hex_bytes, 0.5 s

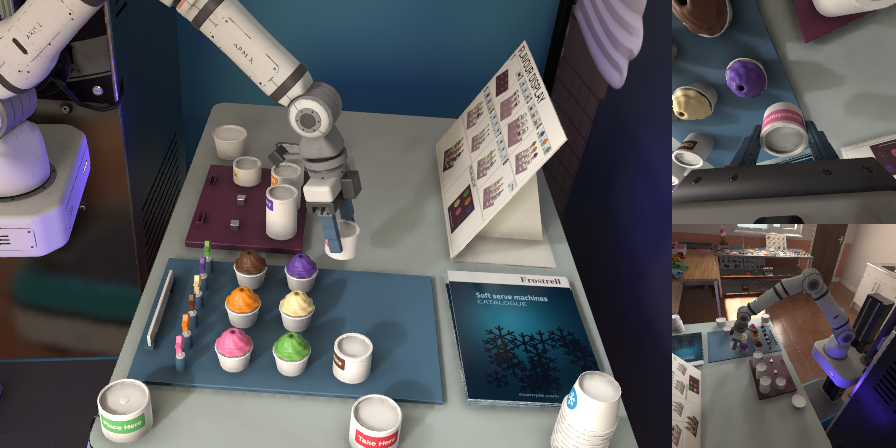R 54 754 1044, 24 97 -9, 35 0 94, 55. Camera 853, 3 57 82, 100 -6 0

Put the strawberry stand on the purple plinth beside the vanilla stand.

C33A804D57977F667B96B
